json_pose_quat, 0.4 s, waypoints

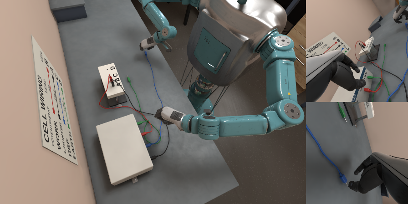R 346 -313 930, -18 -46 -87, 93 -37 0, 12, tips 15 27 124, 15 66 126, 6 43 74. L 597 175 1046, 15 -30 -94, -42 84 -34, 13, tips 15 -27 125, 15 -66 125, 7 -44 74. Base. Camera 832 374 1711, -33 -38 -87, -81 58 6
{"right": {"position": [0.346, -0.313, 0.930], "rotation": [0.146, 0.799, 0.543, -0.212], "gripper": 0.012, "thumb": [0.015, 0.027, 0.124], "index": [0.015, 0.066, 0.126], "middle": [0.006, 0.043, 0.074]}, "left": {"position": [0.597, 0.175, 1.046], "rotation": [0.041, -0.224, 0.959, -0.169], "gripper": 0.013, "thumb": [0.015, -0.027, 0.125], "index": [0.015, -0.066, 0.125], "middle": [0.007, -0.044, 0.074]}, "base": [0.000, 0.000, 0.000]}

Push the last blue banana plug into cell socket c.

{"right": {"position": [0.347, -0.316, 0.906], "rotation": [0.141, 0.800, 0.544, -0.211], "thumb": [0.014, 0.027, 0.124], "middle": [0.006, 0.044, 0.072]}}
